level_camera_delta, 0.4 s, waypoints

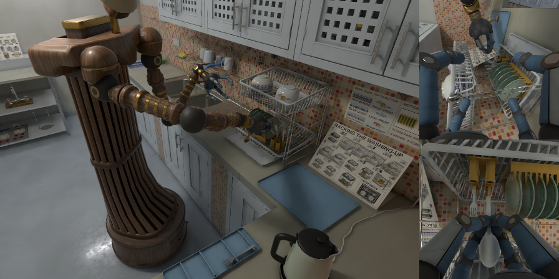R 352 780 1344, 72 47 51, -17 -60 78, 4, tips 0 -9 178, 9 2 179, 1 14 178, -14 -3 177. L 90 659 1616, 62 32 -72, -72 59 -36, 130, tips 0 75 179, 74 0 179, 0 -75 179, -74 0 179. Base. Camera 980, 0 54 84, 100 0 0

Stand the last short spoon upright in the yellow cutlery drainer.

R507521508494500509496t500510494i484498490m499486492r513503493 L500500500500500500501t500500500i501500500m500500500r499500500 B500500500
